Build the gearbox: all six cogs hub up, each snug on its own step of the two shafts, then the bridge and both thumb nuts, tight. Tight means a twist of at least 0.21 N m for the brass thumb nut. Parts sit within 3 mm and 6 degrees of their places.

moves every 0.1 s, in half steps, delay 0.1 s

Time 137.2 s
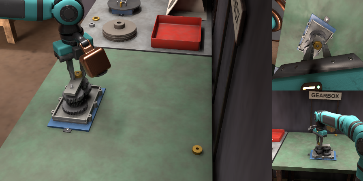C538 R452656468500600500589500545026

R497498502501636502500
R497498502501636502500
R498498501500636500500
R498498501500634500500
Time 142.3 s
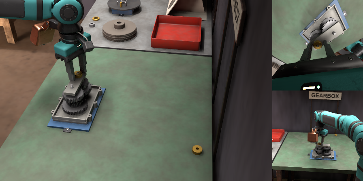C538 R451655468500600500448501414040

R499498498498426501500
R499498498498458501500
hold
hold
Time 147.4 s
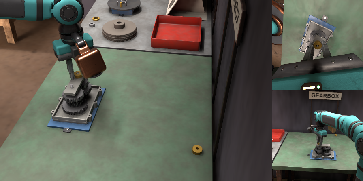C538 R452656468501600500594499535027

R497494502501636502500
R497496502500636500500
R497496502500636500500
R497496502500632500500
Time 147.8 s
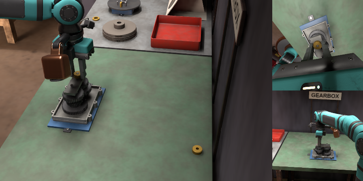C538 R451656468500600500592500461027

R497496502501616502500
R497496502501592502500
R497496502500558500500
hold
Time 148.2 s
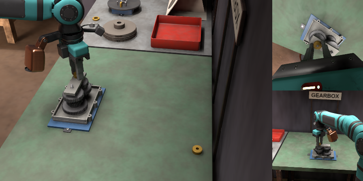C538 R451656468500600500551500414027

hold
hold
hold
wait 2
R498494501502498499514
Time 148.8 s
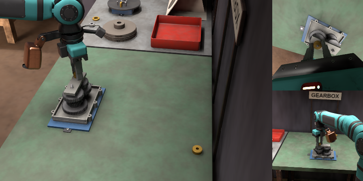C538 R451656468500600500544500410026

hold
hold
R497498500500500500500
R497498500500488500500
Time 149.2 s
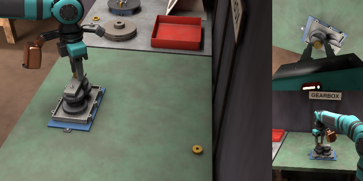C538 R451655468500600500545500410040

R497498500500468500500
R497498500500436500500
R497498500500404500500
R497498500500382500500
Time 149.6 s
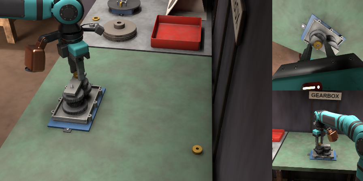C538 R451655468500600500562500422040

R498498501500370500500
R498498501500364500500
R500498500499362498500
R499498498499362498500
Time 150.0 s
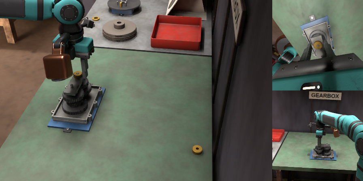C538 R451655468499600500598501482040

R499496498499364498500
R497496500500364500500
R498498501500364500500
R498498501502362499500
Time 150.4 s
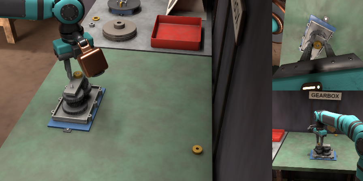C538 R451655468499600500583501556040

R497498500502362499500
R497498500502362499500
R497498500500364500500
R497498500500364500500
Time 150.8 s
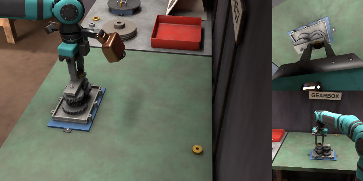C538 R451655468500600500520500598040

R497498500500364500500
R497498500502362499500
R499498498502362499500
R499498498500362500500
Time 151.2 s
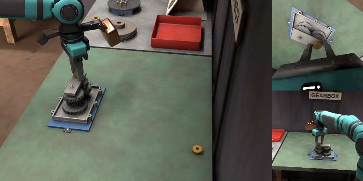C538 R451655468500600500446500584040

R499498498500364500500
R497498500501364502500
R497496500501364502500
R497496500501362502500
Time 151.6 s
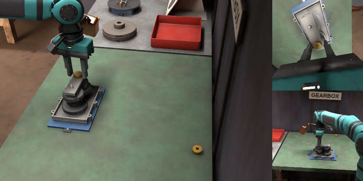C538 R451655468500600500403500523040

R498498501500362500500
R498498501500362500500
R498498501500364500500
R499498498500364500500
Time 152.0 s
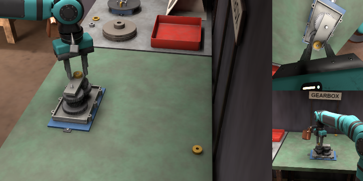C538 R451655468500600500415500448040

R499498498500364500500
R499498498498374501500
R497498500498394501500
R498498501498426501500
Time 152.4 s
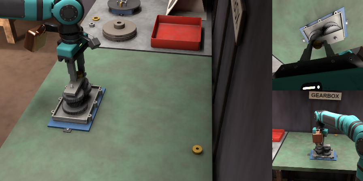C538 R451655468500600500472500404040

R498498501500458500500
hold
hold
hold
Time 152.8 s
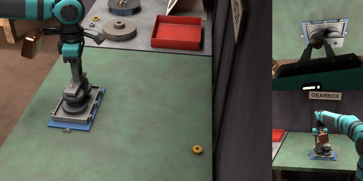C538 R451655468500600500497500400040

hold
R497498500500500500495
hold
R497498500500500500495
hold
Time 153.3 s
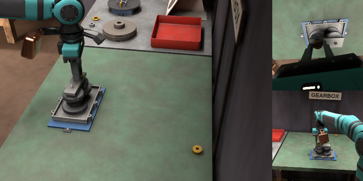C538 R451655468500600500497500400030

R497496500499500498495
hold
R497496500500500500495
hold
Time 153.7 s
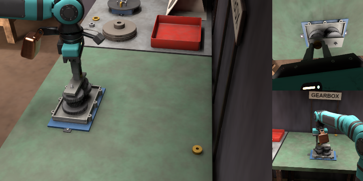C538 R451655468500600500497500400027

R497496500500500500495
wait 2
R498496501500522500500
R498496501500546500500
R498496501500582500500
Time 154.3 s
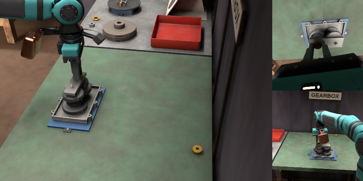C538 R451655468500600500495500400027

R498496501500608500504
R497496500500626500500
R499496498500630500500
R499496498500614500500
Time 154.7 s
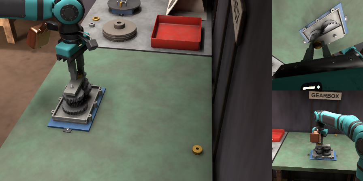C538 R451655468500600500445500416026

R499496498500590500500
R499496498500556500500
hold
hold
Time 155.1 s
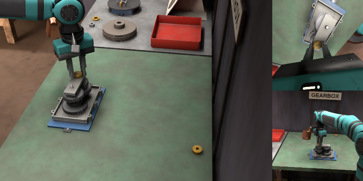C538 R451655468499600500409500458026

hold
hold
R497496500499500498500
hold
hold
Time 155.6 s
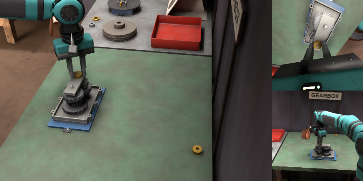C538 R451655468500600500408500462026

hold
R499496498500520500500
R499496498500546500500
R499496498500582500500
R499496498500608500500
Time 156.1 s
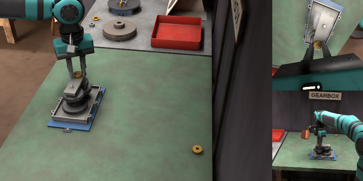C538 R451655468500600500404500470026

R497496500500626500500
R497496500500630500500
R497496500500616500500
R497496500500592500500
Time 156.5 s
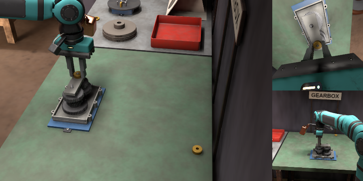C538 R451656468500600500406500533026

R497496500500558500500
hold
hold
R497496500
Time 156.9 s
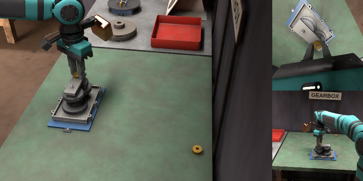C538 R452656468500600500427500568026

hold
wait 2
R497496500500522500500
R497496500500546500500
R497496500500582500500
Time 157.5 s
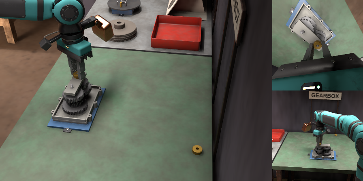C538 R451656468500600500429500570026

R497496500500610500500
R497496500500628500500
R497496500499632498504
R497496500499616498500
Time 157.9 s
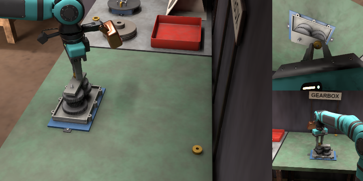C538 R451655468500600500474499596028

R497498500500590500500
R497498500500558500500
hold
hold
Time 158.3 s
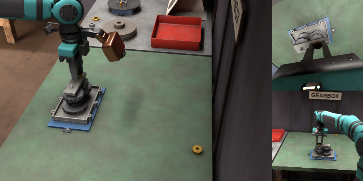C538 R451655468500600501529499596027

hold
hold
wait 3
R499498498500522500500
R499498498500546500500
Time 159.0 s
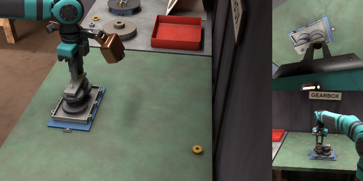C538 R451655468500600500534500594027

R500498500500582500500
R497498500500610500500
R497498500498628501500
R497498500498630501500
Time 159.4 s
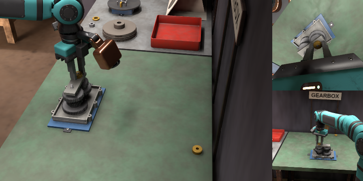C538 R451655468500600500565500576028

R497498500498614501500
R497498500500592500500
R497498500500558500500
hold
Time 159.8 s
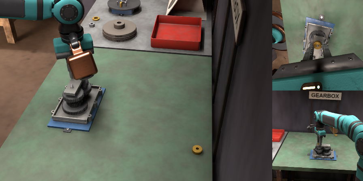C538 R451655468500600500598500520027

hold
hold
hold
hold
